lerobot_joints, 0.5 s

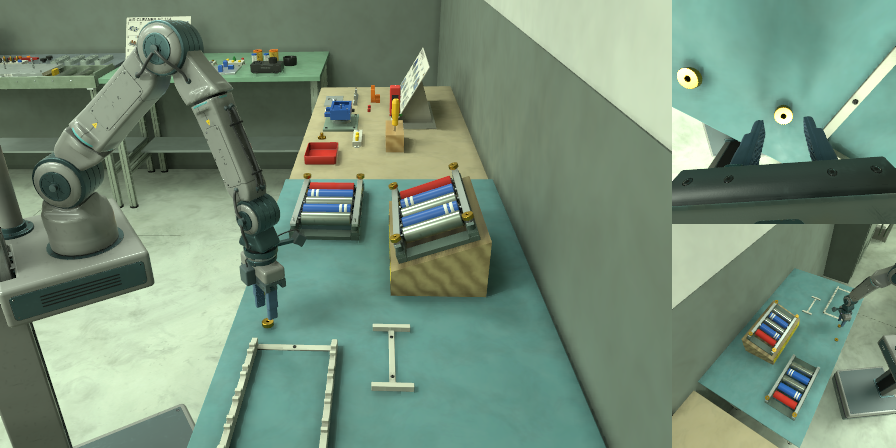R joints 36 40 -14 119 22 24 -71, 351 -324 902, -1 1 -100, 6 -100 -1, 45. Torso joints 613. Base. Camera -36 -1312 1637, 44 77 -46, 86 -51 -3
{"j1.pos": 36.5, "j2.pos": 40.0, "j3.pos": -14.0, "j4.pos": 118.5, "j5.pos": 22.1, "j6.pos": 24.3, "j7.pos": -71.3, "grip.pos": 41, "t1.pos": 613.3, "forward.pos": 0.0, "left.pos": 0.0, "turn_left.pos": 0.0}

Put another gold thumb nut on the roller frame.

{"j1.pos": 37.4, "j2.pos": 41.7, "j3.pos": -12.6, "j4.pos": 118.7, "j5.pos": 22.9, "j6.pos": 21.7, "j7.pos": -72.0, "grip.pos": 41, "t1.pos": 613.3, "forward.pos": 0.0, "left.pos": 0.0, "turn_left.pos": 0.0}
